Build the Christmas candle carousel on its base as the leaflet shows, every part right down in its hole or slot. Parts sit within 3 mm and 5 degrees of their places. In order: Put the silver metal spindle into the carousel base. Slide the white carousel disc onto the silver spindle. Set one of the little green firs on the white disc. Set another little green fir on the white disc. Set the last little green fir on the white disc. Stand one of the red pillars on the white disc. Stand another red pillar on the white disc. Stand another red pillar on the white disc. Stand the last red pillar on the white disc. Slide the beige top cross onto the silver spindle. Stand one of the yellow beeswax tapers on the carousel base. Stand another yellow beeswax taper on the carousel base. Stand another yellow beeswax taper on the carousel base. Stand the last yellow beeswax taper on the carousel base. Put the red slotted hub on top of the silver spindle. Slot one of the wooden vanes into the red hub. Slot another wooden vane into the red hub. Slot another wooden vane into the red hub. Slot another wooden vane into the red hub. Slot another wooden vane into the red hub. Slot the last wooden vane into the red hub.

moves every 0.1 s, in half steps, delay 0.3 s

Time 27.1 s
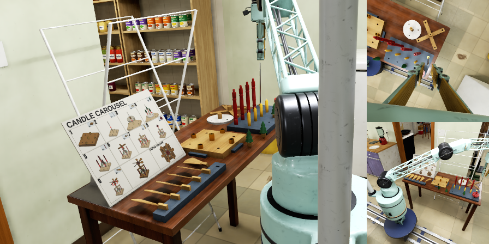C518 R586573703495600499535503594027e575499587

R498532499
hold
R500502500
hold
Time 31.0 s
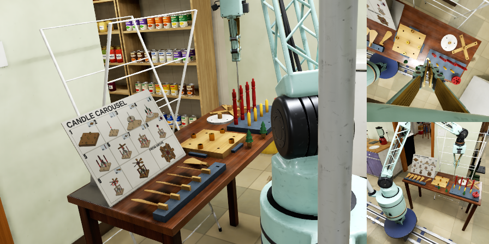C518 R542557631500600502534498594005e550427521

R418514433
R419526435
R429534445
R442542454
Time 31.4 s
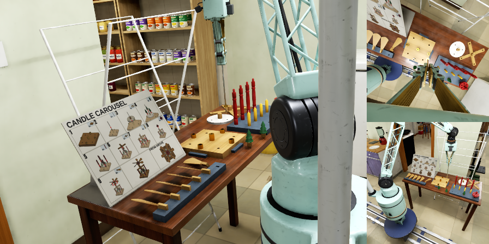C518 R525558616501600501533498594005e543422510

R460542470
R478538487
R493526498
R498512500
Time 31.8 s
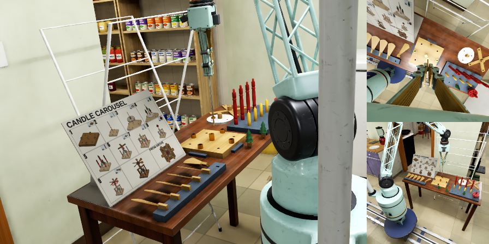C518 R513565606501600501533499594005e539421507

hold
hold
hold
hold
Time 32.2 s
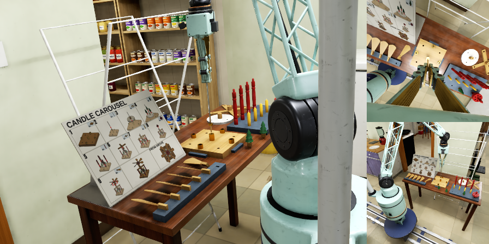C518 R511570605500600500533500594005e537422509

R500502500
R500504500
R500508500
R500510500
R500510500
R500510500
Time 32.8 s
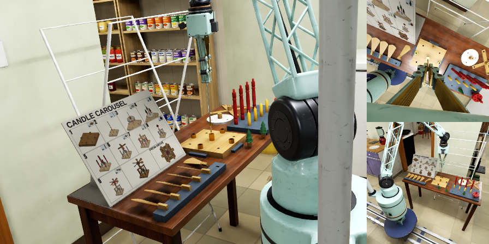C518 R511570605500600500533500594005e537422509

R500510500
R500512500
R500512500
R500512502
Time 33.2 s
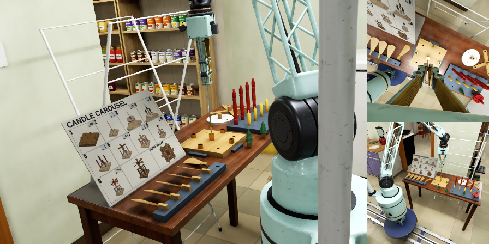C518 R511572605500600500533500594005e537423510

R500510500
R500510500
R500512500
R500512500
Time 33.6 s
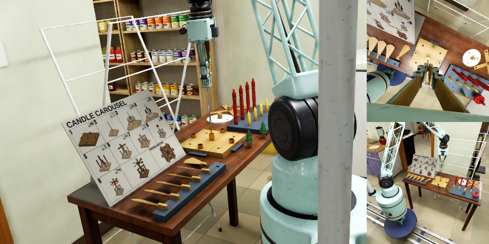C518 R511575605500600500533500594005e537423512

R500510500
R500510500
hold
hold
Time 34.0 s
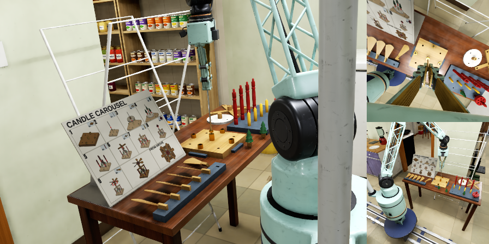C518 R511578605500600500533500594005e536424513

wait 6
R500500500500500500520
hold
hold
hold
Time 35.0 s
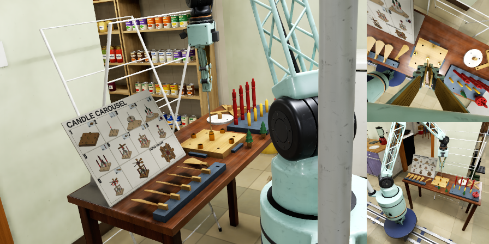C518 R511579605500600500533500594005e536424513

hold
hold
hold
hold
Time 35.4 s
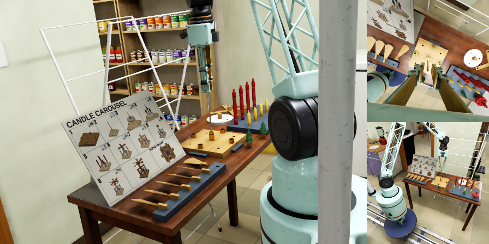C518 R511579605500600500533500594026e536424513

R498484500
R496466499
R480454494501494496500
R464454496502486493500
R457464508502484491500
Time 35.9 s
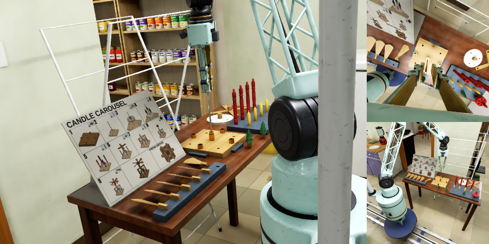C518 R511578605500600500533500594026e536424513

R460476524502484491504
R463498550502480491500
R469512569502474489500
R477530586503470487500
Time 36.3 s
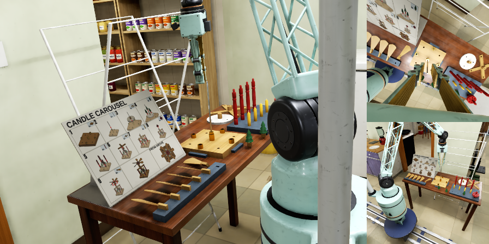C518 R504567606505600502524497597026e532423509

R485540592506468484500
R497546591508466484500
R507550589509464486505
R521552581509464486500
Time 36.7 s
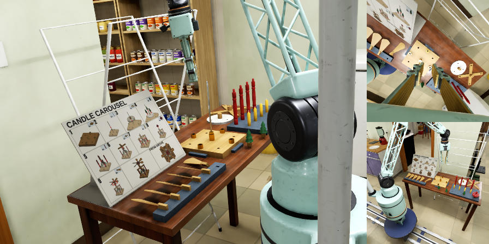C518 R498571621513599505504495600030e524432523

R532554573511464485500
R542558564511464485500
R547560559510464483504
R547564559510464483500
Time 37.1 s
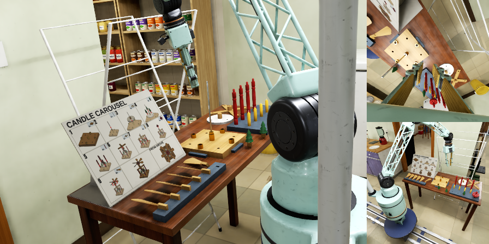C518 R500581639522597512478493597035e519441535

R545564559511464485500
R544564564511464485500
R541568566510464483500
R538572571510464483500
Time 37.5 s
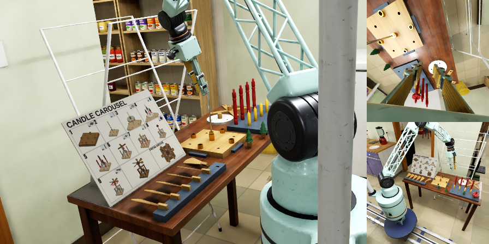C518 R510594652528593522452494588039e519448544

R536574574508466484500
R533568568509470486500
R529564559510474489500
R520548540509482494500
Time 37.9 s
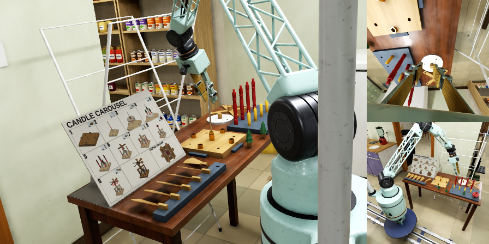C518 R518609667531589534431497572039e519458555

R514534525505490497500
R509518512503494497500
hold
hold
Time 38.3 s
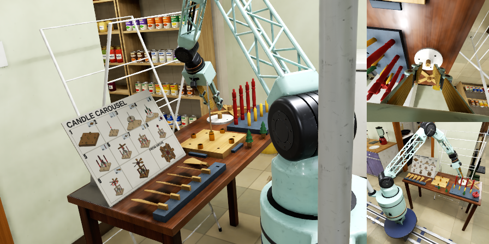C518 R523621678531586541420501560039e520466563

hold
hold
R500500500
R500502500
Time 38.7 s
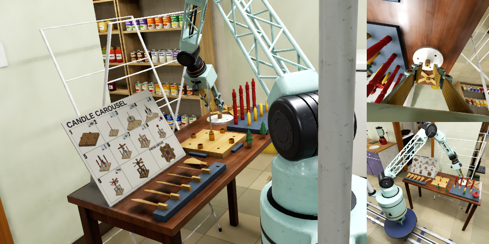C518 R524622679531585543419501559039e520467563

R505510505
R510522508
R514532515
R514538517
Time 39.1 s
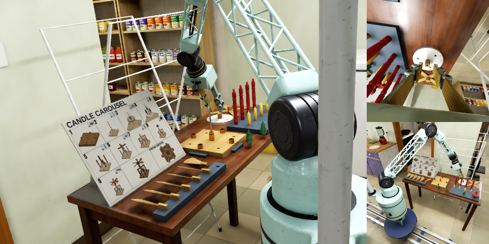C518 R524623679531585543419500559039e520467563

R512534518
R509524512
R503512505
R500502502
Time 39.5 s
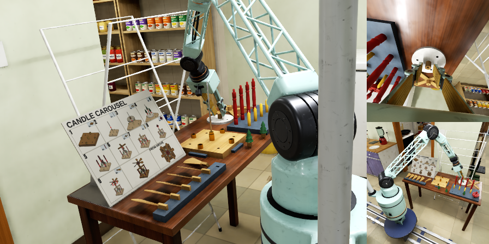C518 R527630682532585542419501559039e521471567

hold
hold
hold
R500500500500500500461
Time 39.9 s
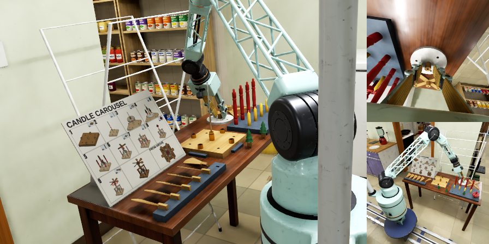C518 R528632684531585543419500559039e522474569

hold
hold
hold
hold
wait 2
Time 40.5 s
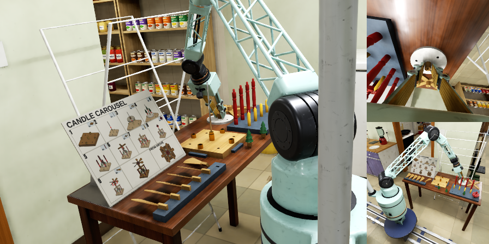C518 R528632684531585543419501559020e522474569

hold
R497482497
R494462491
R482442476
R470432462500502500500
R463420447500506500500
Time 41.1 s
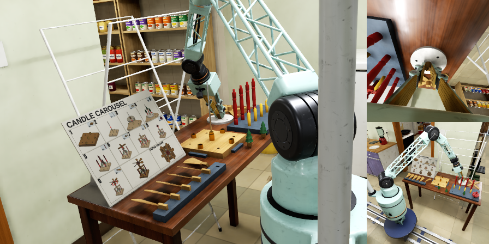C518 R528631683531585543419500559020e522473569

R458418438498512500500
R457418434496514499500
R457420432496516499500
R460422427496518499500
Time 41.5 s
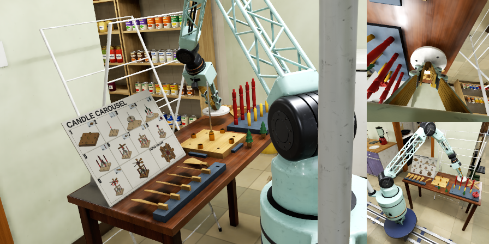C518 R521614674532584544420499560020e519458555

R462422427496518499500
R460422427496518499500
R458422428496520499500
R458424428495520497500
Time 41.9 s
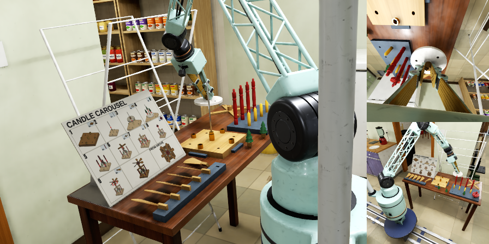C518 R513599661535584540426498567020e515449545

R458422428495518497500
R458422428498516499500
R460424427498516499500
R461432431496514499500
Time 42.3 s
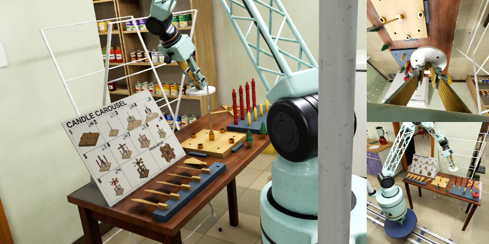C518 R504582645540585535435499576020e512440531

R465444440496512499500
R472462453496508499500
R478476466
R488492484
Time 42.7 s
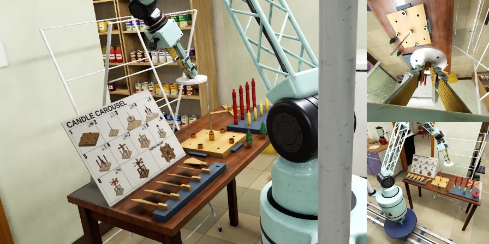C518 R496566630543584531443499582020e510432517

R497498495
R500502500498502500500
R500500500
hold
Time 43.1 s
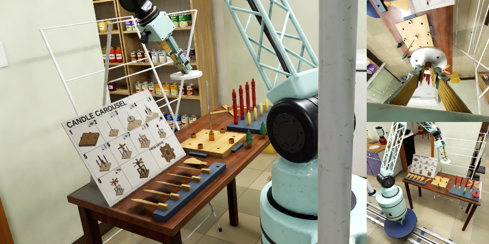C518 R491560622545585529446500584020e509430512

hold
R510500489
R522500478
R537498464
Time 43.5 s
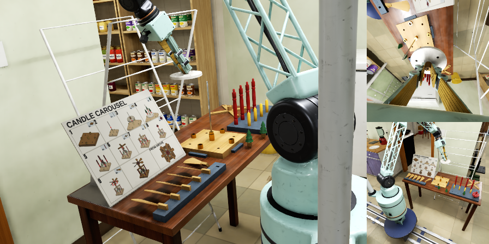C518 R491560622545585528446501584020e509430513

R545498454
R553500446
R555500446
R550500451
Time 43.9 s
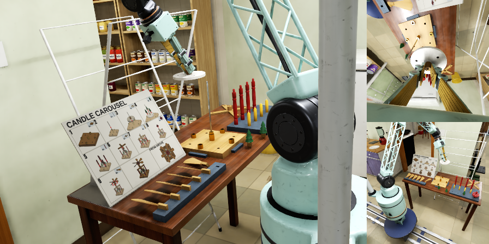C518 R497560617545585529446500584020e514426507

R538500460
R526502473
R515504486
R507504494
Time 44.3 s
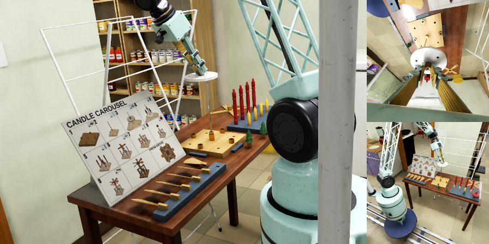C518 R508561606544585529446499584020e521420498

hold
hold
hold
hold
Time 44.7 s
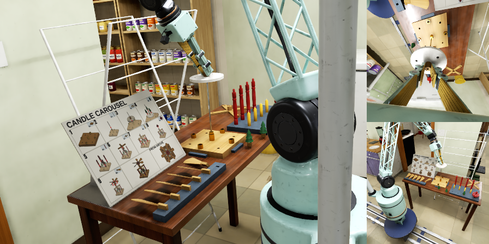C518 R511561603545585528446501584020e522420498

hold
R498502500
R498506500
R498510500
R500512498
R500512498
